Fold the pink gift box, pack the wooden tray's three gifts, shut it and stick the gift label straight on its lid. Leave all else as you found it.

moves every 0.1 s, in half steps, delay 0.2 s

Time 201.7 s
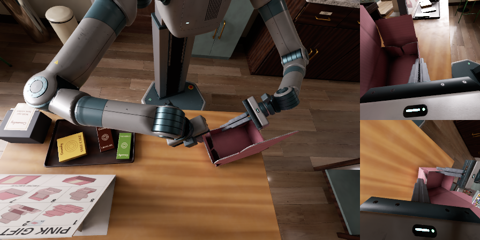C564 R535648302550585516581447526000e420604314 L561661319426562474467499594003e654633408

R530502504500496503500 L494504503
R531492506
R528486508499498504500
R528486511499500504500
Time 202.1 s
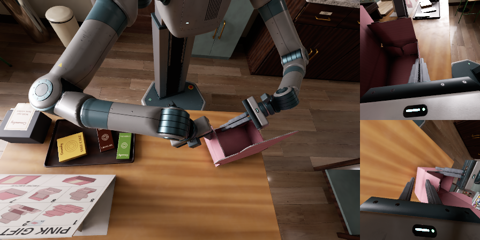C564 R538649302549585517581448528038e423604313 L561661319426562474467499594003e654633408

R527490513497500506500
R530496513497500506500
R528502511496500507500e540494483
R528508514497500508500
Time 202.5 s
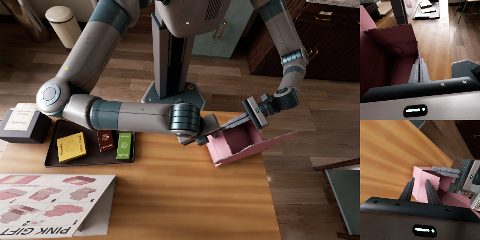C564 R543647303546587516582451528038e429604310 L560661319425562475467499595003e654633408

R527512513496500510500
R525518511496500510500
R521524510497498511500
R516528507496500513500
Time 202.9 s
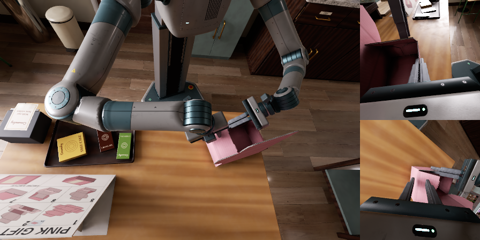C564 R547649305542590514585456529038e436603307 L561661319425562475467499595003e654633408

R510532507494500514500
R506534506494500517500
R503536503494500520500
R501536501493500524500
